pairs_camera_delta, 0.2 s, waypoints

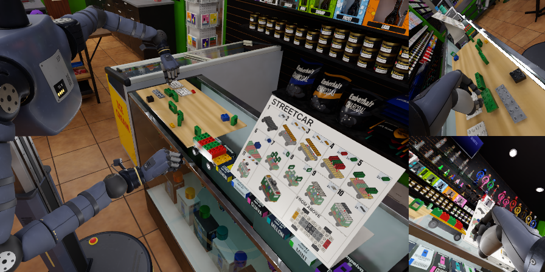R -74 89 916, 78 19 60, 45 -84 -31, 0, tips 21 44 80, 17 48 125, 6 43 74, -10 40 66, -22 39 60. L -182 -277 1426, 0 82 58, -53 -49 69, 2, tips 15 -33 124, 16 -57 125, 6 -43 74, -10 -40 66, -21 -39 59. Base. Camera 674, 0 -82 -58

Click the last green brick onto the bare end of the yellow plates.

R: position x=+0 y=+0 z=+0 thumb thumb_x=+0 thumb_y=+1 thumb_z=+0 index index_x=+0 index_y=+0 index_z=+0 middle middle_x=+0 middle_y=+0 middle_z=+0 ring ring_x=+0 ring_y=+0 ring_z=+0 little little_x=+0 little_y=+0 little_z=+0 | L: grip=-2 thumb thumb_x=+1 thumb_y=-4 thumb_z=-1 index index_x=+1 index_y=+2 index_z=-1 middle middle_x=+0 middle_y=+0 middle_z=+0 ring ring_x=+0 ring_y=+0 ring_z=+0 little little_x=+0 little_y=+0 little_z=-1 | base forward=+0 left=+0 turn_left=+0.0
